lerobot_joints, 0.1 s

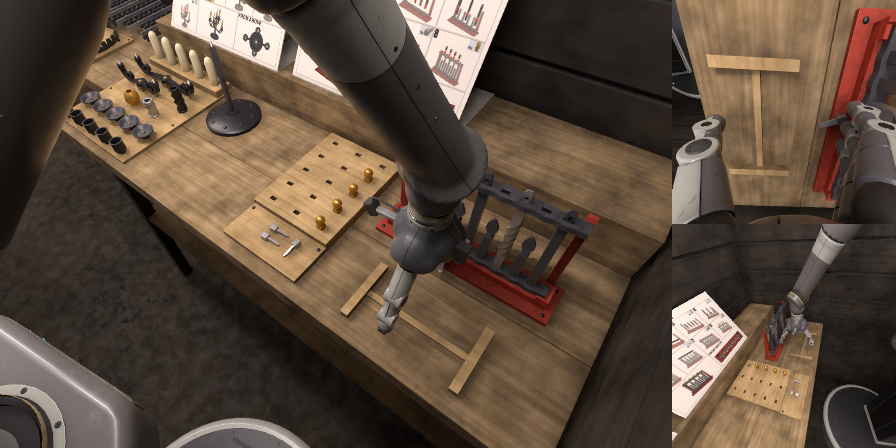R joints 15 44 -13 108 9 35 -38, 528 -225 54, 0 0 -100, 98 -19 0, 152, tips 0 -92 176, 30 91 178, 0 91 178, -30 91 178. Torso joints 834. Base. Camera 170 -303 668, 52 33 -79, 47 -88 -6
{"j1.pos": 15.2, "j2.pos": 44.0, "j3.pos": -12.9, "j4.pos": 107.9, "j5.pos": 9.2, "j6.pos": 34.8, "j7.pos": -38.2, "grip.pos": 100, "thumb_x.pos": 0.0, "thumb_y.pos": -92.2, "thumb_z.pos": 175.6, "index_x.pos": 30.3, "index_y.pos": 91.1, "index_z.pos": 177.7, "middle_x.pos": 0.0, "middle_y.pos": 90.6, "middle_z.pos": 177.7, "ring_x.pos": -30.3, "ring_y.pos": 90.5, "ring_z.pos": 177.9, "t1.pos": 834.1, "forward.pos": 0.0, "left.pos": 0.0, "turn_left.pos": 0.0}

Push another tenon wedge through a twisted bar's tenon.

{"j1.pos": 15.4, "j2.pos": 44.5, "j3.pos": -12.6, "j4.pos": 107.9, "j5.pos": 9.5, "j6.pos": 34.1, "j7.pos": -38.2, "grip.pos": 100, "thumb_x.pos": 0.0, "thumb_y.pos": -91.8, "thumb_z.pos": 175.5, "index_x.pos": 30.3, "index_y.pos": 90.7, "index_z.pos": 177.5, "middle_x.pos": 0.0, "middle_y.pos": 90.2, "middle_z.pos": 177.8, "ring_x.pos": -30.3, "ring_y.pos": 90.6, "ring_z.pos": 177.8, "t1.pos": 834.2, "forward.pos": 0.1, "left.pos": 0.0, "turn_left.pos": 0.0}
